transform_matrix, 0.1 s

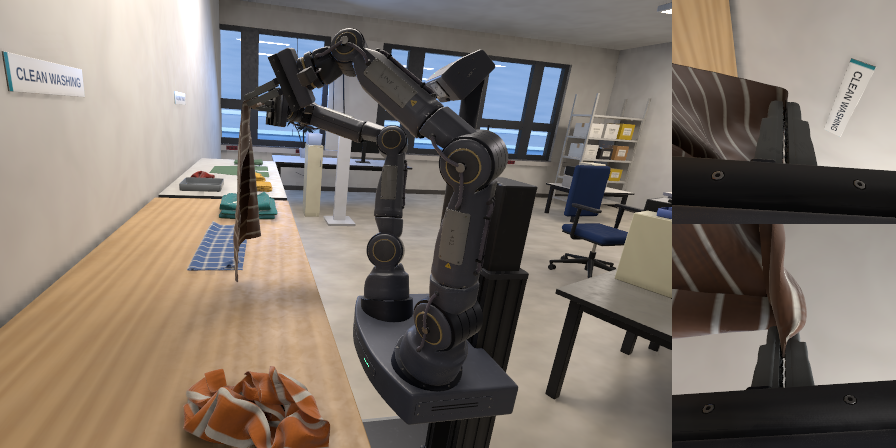R 471 -322 1335, 77 63 5, -7 1 100, 2. L 468 -2 1340, 84 -34 -43, 46 0 89, 2. Base. Camera 455 839 1318, -21 -94 -28, -98 19 7
right matrix: -0.633 -0.067 0.772 0.471 0.773 0.008 0.634 -0.322 -0.048 0.998 0.047 1.335; gripper: 0.002
left matrix: 0.300 0.457 0.837 0.468 0.942 0.000 -0.337 -0.002 -0.154 0.889 -0.430 1.340; gripper: 0.002
base: 0.000 0.000 0.000

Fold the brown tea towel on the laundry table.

right matrix: -0.640 -0.201 0.742 0.504 0.756 0.012 0.655 -0.322 -0.140 0.980 0.144 1.333; gripper: 0.000
left matrix: 0.304 0.430 0.850 0.501 0.941 0.004 -0.339 -0.002 -0.149 0.903 -0.404 1.341; gripper: 0.000
